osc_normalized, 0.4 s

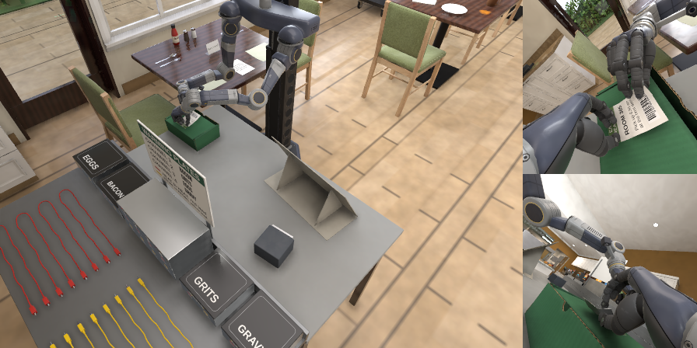R 516 -82 900, 46 77 -44, 22 38 90, 31, tips 14 23 124, 24 69 125, 7 68 125, -10 41 66, -22 39 60. L 596 -48 877, 1 0 -100, -18 98 0, 16, tips 16 -32 124, 23 -62 125, 6 -63 125, -10 -41 62, -21 -40 56. Base. Camera 1334 1194 2035, -49 -45 -75, -68 73 0

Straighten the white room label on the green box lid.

[0.002, -0.001, -0.005, 0.000, 0.000, 0.000, 0.40, 0.002, 0.009, 0.000, 0.000, 0.000, 0.000, 0.000, 0.000, 0.000, 0.000, 0.000, 0.000, 0.000, 0.000, 0.000, 0.000, 0.000, 0.000, 0.000, 0.000, 0.000, 0.63, 0.000, 0.000, 0.000, 0.000, 0.000, 0.000, 0.000, 0.000, 0.000, 0.000, 0.002, 0.011, -0.002, 0.004, 0.006, 0.000, 0.000, 0.000]
